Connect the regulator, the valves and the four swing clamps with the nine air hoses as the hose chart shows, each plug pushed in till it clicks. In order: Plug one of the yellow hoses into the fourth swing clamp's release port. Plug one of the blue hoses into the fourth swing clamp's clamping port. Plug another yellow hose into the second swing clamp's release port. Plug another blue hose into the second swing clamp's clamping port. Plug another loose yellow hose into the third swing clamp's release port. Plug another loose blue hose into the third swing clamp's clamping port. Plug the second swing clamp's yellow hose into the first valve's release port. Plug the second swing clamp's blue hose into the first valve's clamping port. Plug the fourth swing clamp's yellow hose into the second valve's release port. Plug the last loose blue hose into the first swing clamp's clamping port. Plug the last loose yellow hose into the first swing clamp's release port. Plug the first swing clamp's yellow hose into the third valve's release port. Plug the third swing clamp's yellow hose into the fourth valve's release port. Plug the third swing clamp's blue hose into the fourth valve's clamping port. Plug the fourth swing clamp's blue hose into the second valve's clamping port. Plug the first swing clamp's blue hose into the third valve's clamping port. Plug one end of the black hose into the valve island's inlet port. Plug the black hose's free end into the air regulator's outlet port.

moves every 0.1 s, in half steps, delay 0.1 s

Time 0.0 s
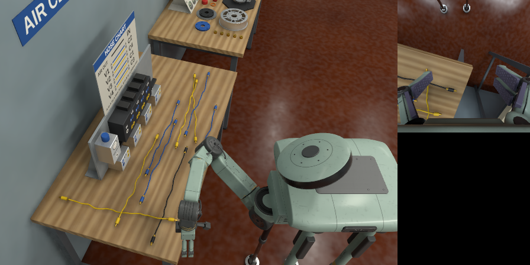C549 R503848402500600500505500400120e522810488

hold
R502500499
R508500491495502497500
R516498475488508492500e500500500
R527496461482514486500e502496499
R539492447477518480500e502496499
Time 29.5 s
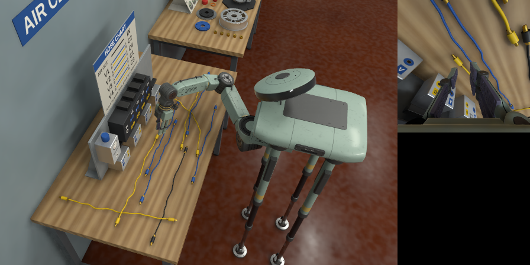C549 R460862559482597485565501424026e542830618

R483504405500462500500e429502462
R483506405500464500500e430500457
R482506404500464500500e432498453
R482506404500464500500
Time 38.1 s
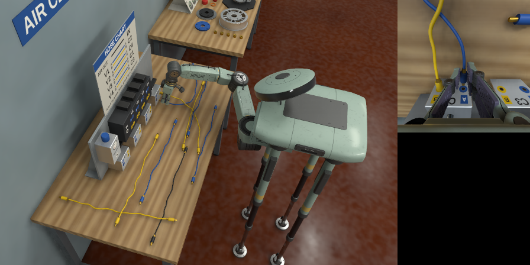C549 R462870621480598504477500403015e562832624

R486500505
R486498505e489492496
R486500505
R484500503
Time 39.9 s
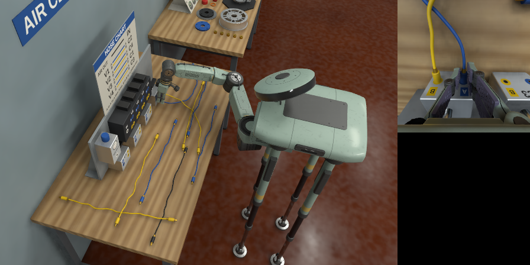C549 R455870622480598505477500403015e555831622

hold
hold
hold
hold
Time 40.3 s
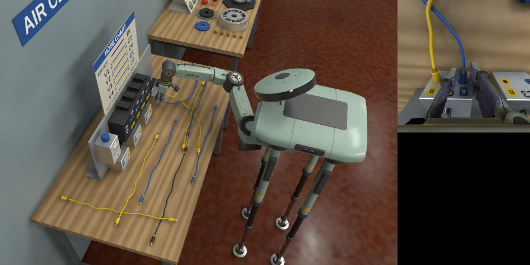C549 R455870622480598505477500403027e555831622

hold
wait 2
R511478498
R525458492e518476500
R544450477500504500500e535470501
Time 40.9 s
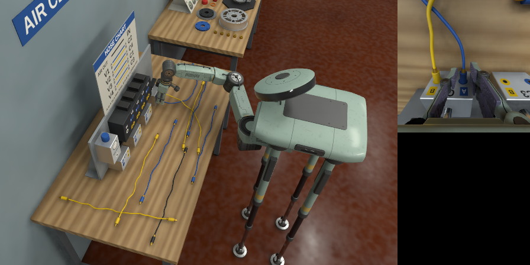C549 R456869622480598505477500403027e556831622

R556458464499510498500e545476503
R547472456499522498500e534474499
R530484452500532500500
R516492449500536500500
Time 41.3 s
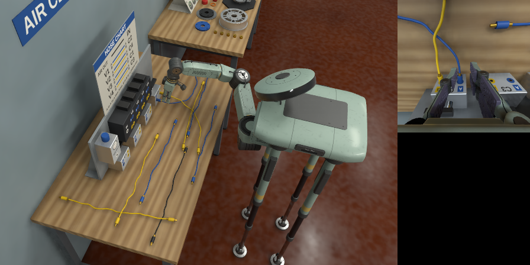C549 R466859615480598507469500405027e564825623

R508496448499538498500
R499500448499538498500
R493502447499538498500
R490502450500538500500e471472485
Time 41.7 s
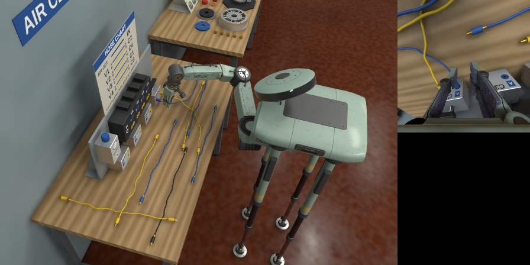C549 R468858605482598511447500415027e563820621

R490502450498538501500e470472484
R492502451498536501500e467476484
R490504450499536498500e463478482
R489504451500536500500e460478479
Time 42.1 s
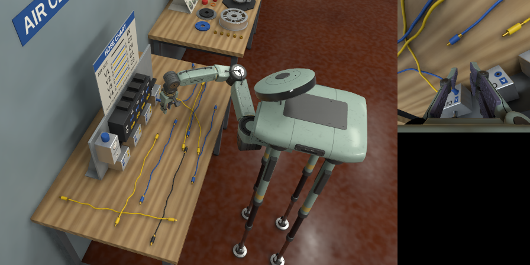C549 R466859593486598516423500437027e556814618

R489504451500538500500e460480479
R490502450500538500500e460478476
R490502450500536500500e459484478
R489504448498538501500e453506483
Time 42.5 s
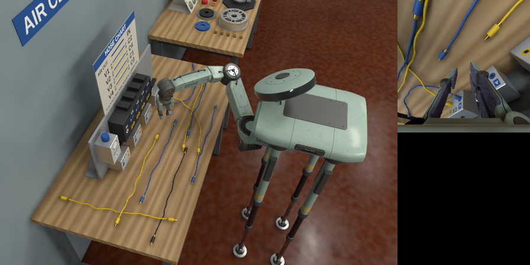C549 R463860582492598519408500461027e547809613

R489504451498538501500e451514484
R489504451500536500500
R490504450500536500500
R490506450500538500500
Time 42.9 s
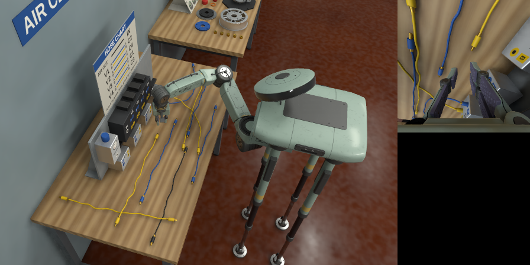C549 R461860573497598521401500484027e537810609

R486508451500538500500
R483510451500532500500
R480514451498526501500
R482514468498516501500
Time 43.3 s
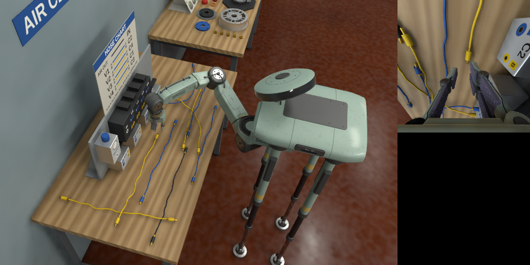C549 R458862561503598521401500515027e527809602

R485514483500508500500e482500486
R490510495e493498492
R494506500
hold
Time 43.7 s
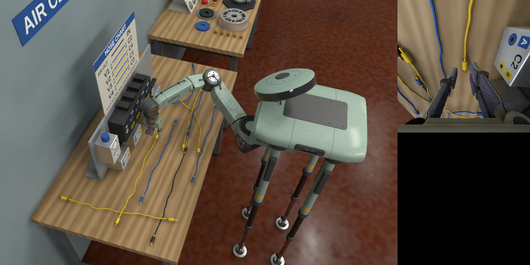C549 R454865556505598521403500523027e522809599

hold
hold
R500520500500494500500
R498540501498490501500
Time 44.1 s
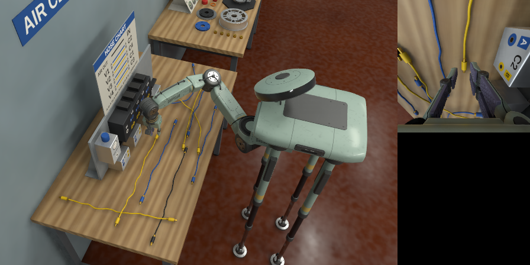C549 R454866556505598521402500522027e522809599

R498550501498490501500
R498548501500492500500
R497536500
R499524498500498500500
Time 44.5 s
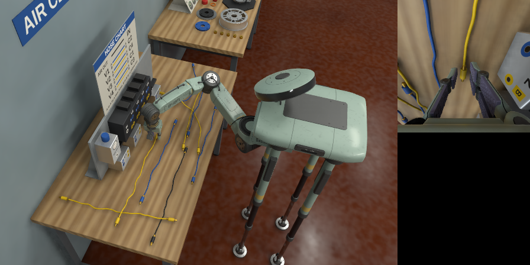C549 R454876556503598520401500515027e522814601

R500510500
R501504502
hold
hold
R500502500500500500473
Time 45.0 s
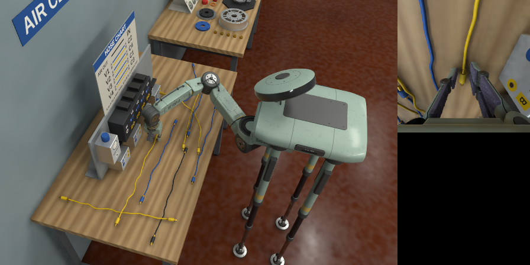C549 R454878556503598520401500515027e521816602

hold
hold
hold
hold
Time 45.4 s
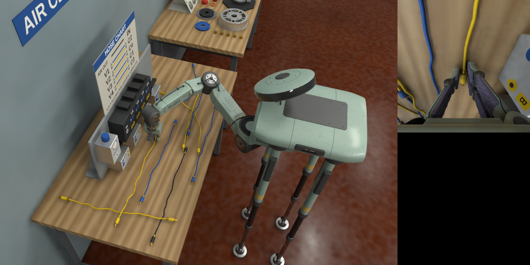C549 R453878556502598520401499515016e521816602

hold
hold
hold
hold
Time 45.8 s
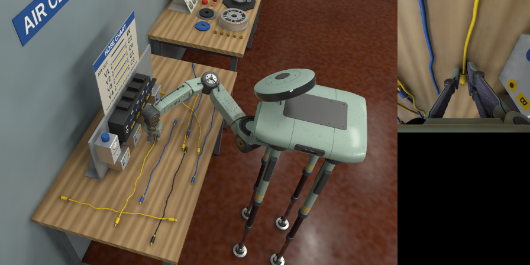C549 R454878556503598520401500515015e521816602

hold
R506478500500498500500e507484499
R511456501500494500500e514472498
R514452504500482500500e520476504
R512460505500468500500e521486508
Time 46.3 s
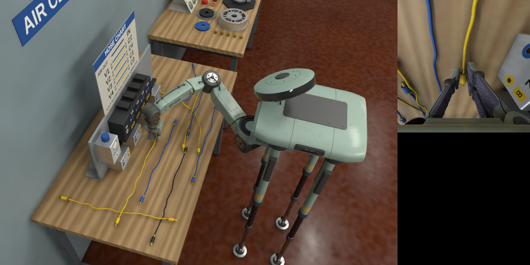C549 R455873556502598521401499513015e523813601

R512468511500464500500
R515472514502462499500
R516478518500462497500
R516484521499464498500
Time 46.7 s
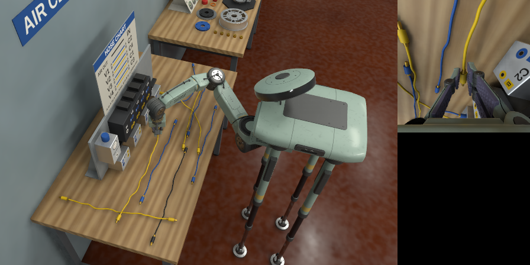C549 R457866558497598521400499491015e528811604

R517488522500462500500
R517490525500462500500e537504524
R517494528500462500500
R518496527500462500500
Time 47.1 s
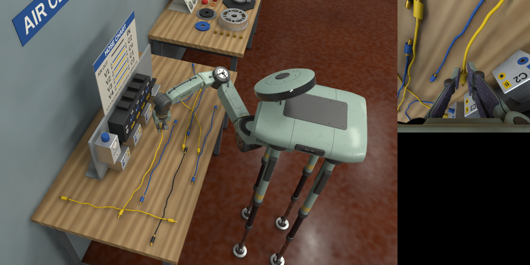C549 R461863563491598519408499460015e535812609

R515498517500462500500
R507498505502462499500
R498500489502462499500
R492502475500464500500
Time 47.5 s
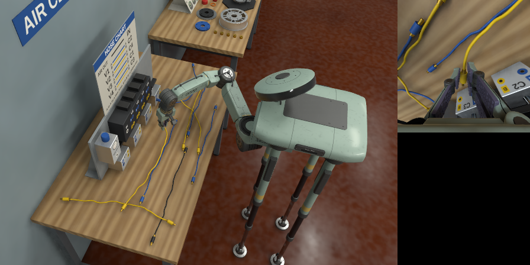C549 R464862566486598516424500435015e542816614

R486502469500464500500e483508496
R484502469500462500500e482508495
R480504475500462500500e482512495
R477508477500462500500e480518496
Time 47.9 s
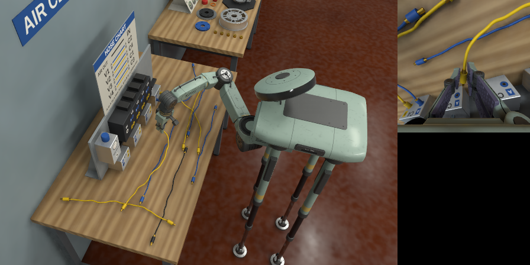C549 R462862561483598512445500417015e538818613

R476512481500462500500e482520497
R472516487498464501500e483522499
R468520494498466501500
R466524498500470500500
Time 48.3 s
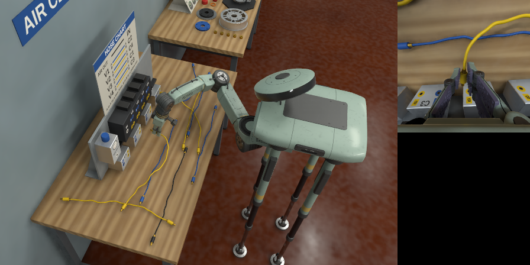C549 R456865557480598506470500405015e534822613

R472522501500482500500
R479516503
R488508505
R494504502
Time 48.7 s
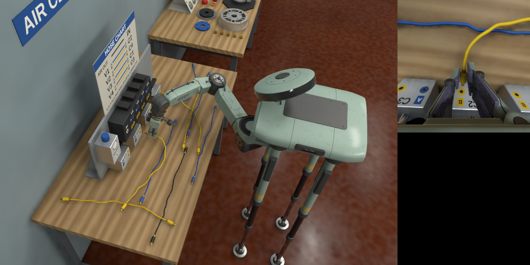C549 R450869557480598503484500401015e531827612

hold
hold
hold
R490500501500502500500
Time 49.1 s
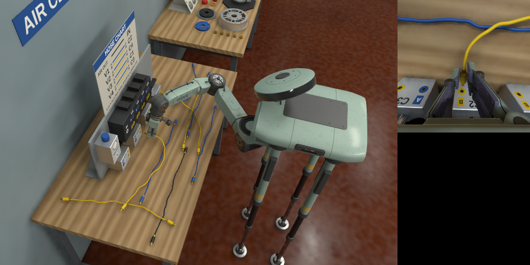C549 R449870557479598503484500401015e530827612

R479500503500504500500
R477500504
R481500506
R486500505
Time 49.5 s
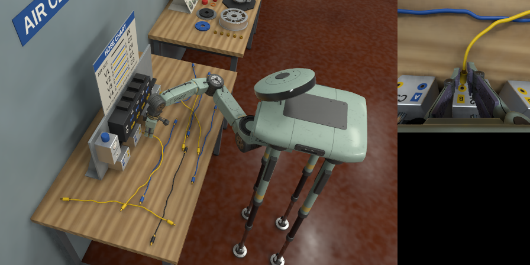C549 R445870558480598503482500402015e528827611

R486500502
R484500503
R484500503
R483500502e493492492
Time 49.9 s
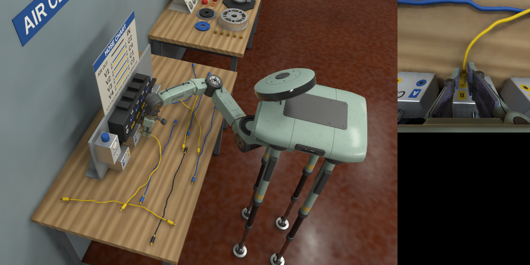C549 R443870559480598503482500402015e526828610

R480500504e493492492
R481500503501500502500
R479500503
R481500503
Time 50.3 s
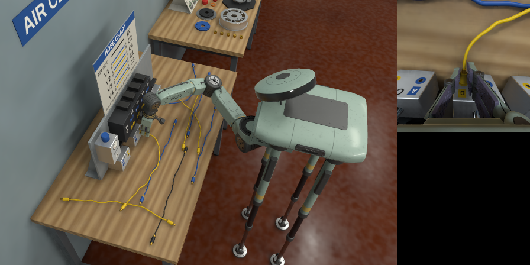C549 R440870560481598504482500402015e525827608

hold
hold
R494500500
R502500499
hold
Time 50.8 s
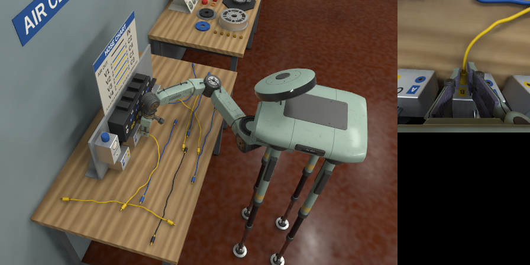C549 R440870560482598504481501402015e524827608

R502500499
hold
hold
R502500499500500500512
hold
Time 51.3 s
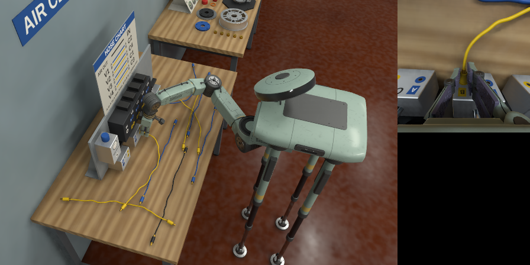C549 R440870560480598504481500402015e525827608

hold
hold
hold
hold
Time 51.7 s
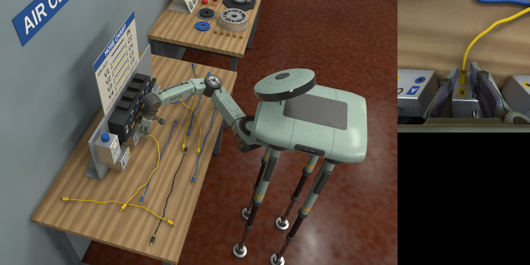C549 R440870559480598504481500402027e525827608

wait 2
R509478498
R523456496
R541454498500504500500
R554464503500510500500e536476516
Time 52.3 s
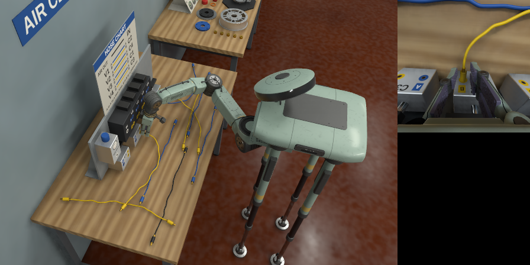C549 R442865559480598504481500402027e526825609

R548478509500522500500e533476513
R538488509499532498500e525478507
R529494512499536498500
R525496513500538500500
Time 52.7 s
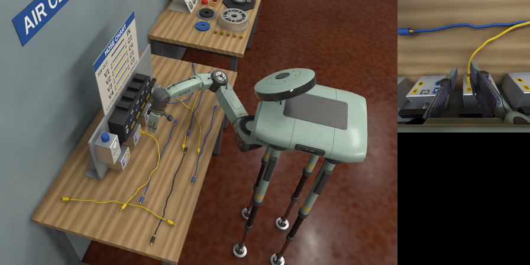C549 R453860560480598507467500406027e533820611

R526498514500540500500
R525500516499538498500
R524502519500538500500
R523502520500536500500e518484503
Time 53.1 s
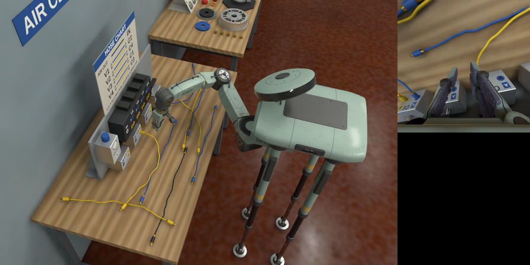C549 R458859563483598512441500419027e537817612

R521502521500536500500e517482501
R520504520499538498500e514486501
R519506521500538500500
R519506521502536499500
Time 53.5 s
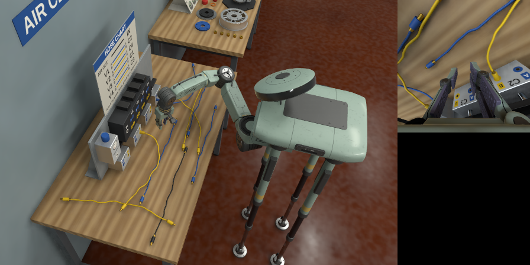C549 R463860567487598516421499439027e541814613

R519506521502536499500
R518506524500538500500
R518506524500538500500
R517506522500538500500e517488501
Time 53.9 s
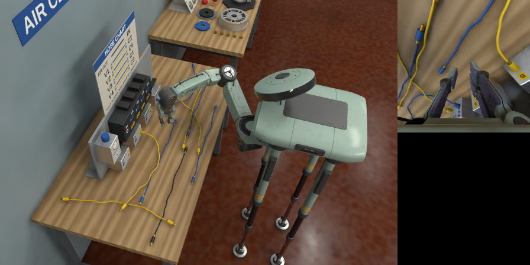C549 R467861572492598519407500463027e544813614

R517508522500536500500e516486500
R517508522500536500500
R517506522500538500500
R517506522500538500500
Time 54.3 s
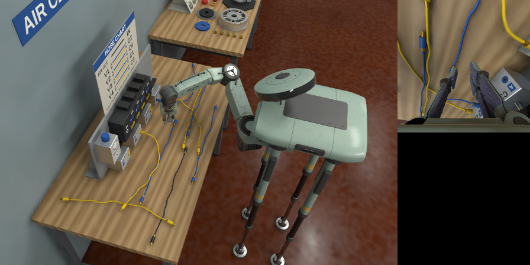C549 R471863577498598521400500490027e547811614

R518508524500536500500
R520508525500534500500
R518506524500524500500
R516506518500514500500e518496503
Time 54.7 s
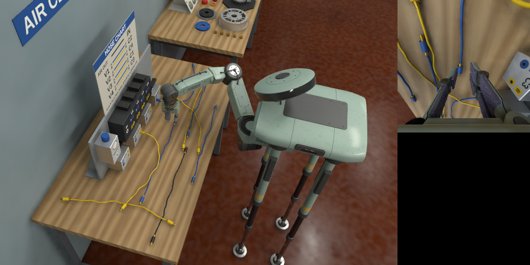C549 R475865582503598521402499518027e551810615

R509504511e513496502
R504502507e506498500
hold
R501500502
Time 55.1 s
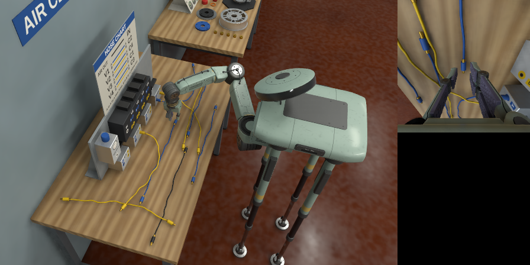C549 R477865585504598520403499524027e554810615

hold
hold
R500520500
R500540503499502498500
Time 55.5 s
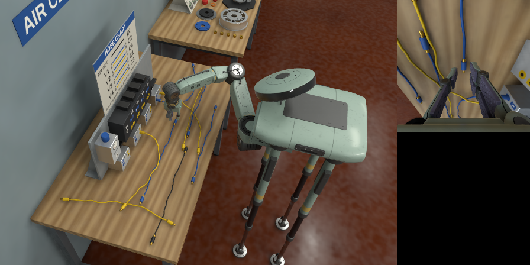C549 R477865585504598520403499524027e554810615

R500550503
R501546502
R502536499
R500524500
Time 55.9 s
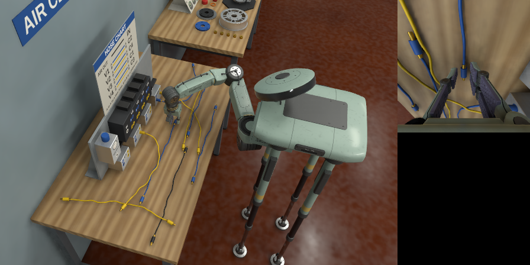C549 R477875585505598520403501524027e553815617

R500512500
hold
hold
R500502500500500500473
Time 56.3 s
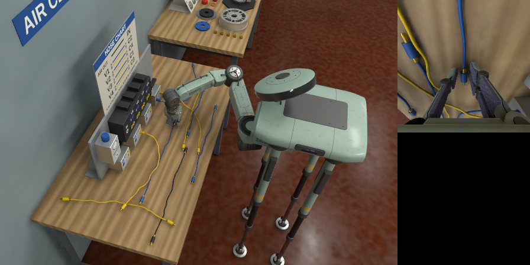C549 R477878585505598520403500524027e553816618

hold
hold
hold
hold
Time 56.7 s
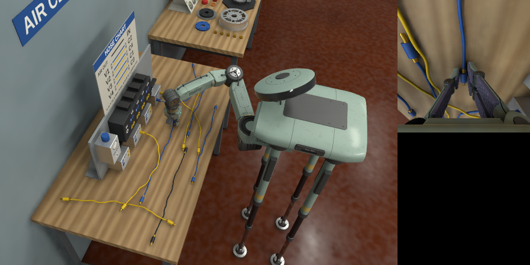C549 R477878585505598520403500525016e553816618

hold
hold
hold
hold
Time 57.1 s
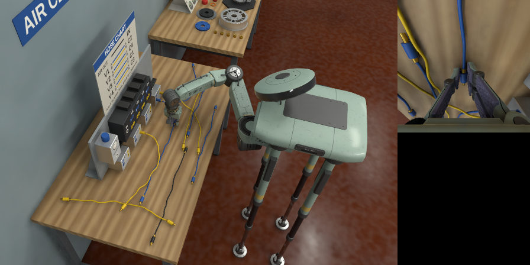C549 R477878585505598520403500524015e553816618

hold
R499480496e499484493
R496458490500496500500
R497450484500482500500
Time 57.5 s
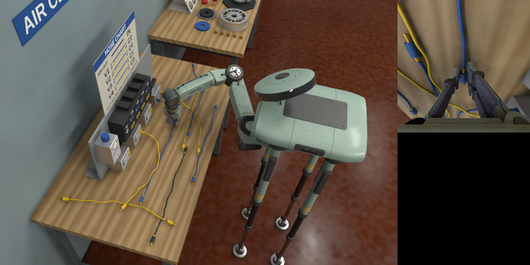C549 R477875585505598520403500524014e553815617

R500458484500472500500
R502468485500466500500
R505476485500464500500
R507480483500464500500
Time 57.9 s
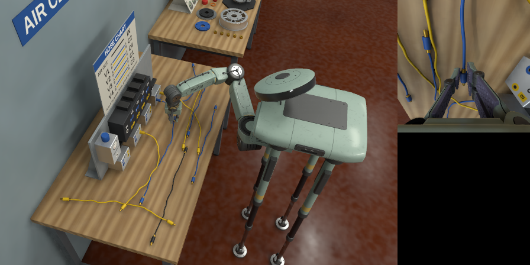C549 R477866581500598521400500502014e554812616

R507484481500466500500e506496500
R510486478500464497500
R511488477500464500500
R513492475500464500500
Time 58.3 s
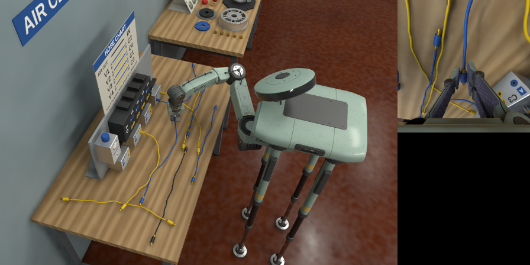C549 R479863577495598520403500476014e555812617

R514492474500464500500
R513494470499464498500
R508496469499466498500
R498498467499464498500e487506498
